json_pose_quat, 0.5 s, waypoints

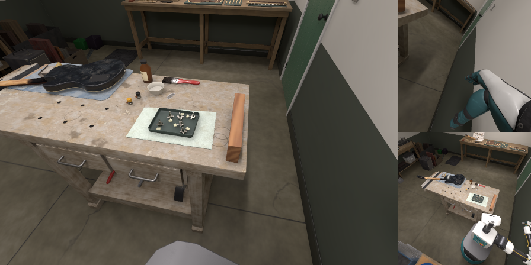R 446 -395 168, 0 0 -100, 100 0 0, 96, tips 15 -12 123, 21 106 124, 4 106 125, -13 107 122, -28 104 102. Base. Head 24 45. Camera 75 27 578, 63 29 -72, 40 -92 -1
{"arm": {"position": [0.446, -0.395, 0.168], "rotation": [0.001, -0.707, -0.707, 0.000], "gripper": 0.096, "thumb": [0.015, -0.012, 0.123], "index": [0.021, 0.106, 0.124], "middle": [0.004, 0.106, 0.125], "ring": [-0.013, 0.107, 0.122], "little": [-0.028, 0.104, 0.102]}, "base": [0.000, 0.000, 0.000], "head": [0.414, 0.789]}

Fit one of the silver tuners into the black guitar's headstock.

{"arm": {"position": [0.446, -0.395, 0.187]}}
